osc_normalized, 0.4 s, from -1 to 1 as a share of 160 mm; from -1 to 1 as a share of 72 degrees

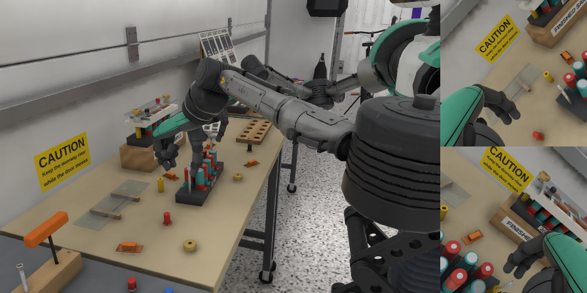R 536 -87 958, 4 2 -100, 100 0 4, 24, tips 14 28 125, 25 65 126, 6 68 125, -10 42 58, -22 41 52. L 516 192 997, -1 0 -100, -95 31 1, 46, tips 15 -18 125, 23 -78 126, 7 -80 126, -10 -40 66, -22 -39 60. Base. Camera 278 766 1298, 24 -89 -38, -96 -26 0

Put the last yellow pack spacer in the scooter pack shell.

[0.073, -0.227, 0.317, -0.001, 0.005, 0.021, -0.55, 0.000, -0.128, 0.002, 0.000, 0.132, 0.002, 0.001, 0.125, 0.005, 0.001, -0.001, 0.026, 0.001, -0.005, 0.027, 0.367, -0.387, -0.240, -0.002, -0.002, 0.027, 0.37, 0.000, -0.050, -0.005, 0.000, 0.047, -0.006, 0.000, 0.043, -0.005, 0.000, 0.000, 0.000, 0.000, 0.000, 0.000, 0.000, 0.000, 0.000]
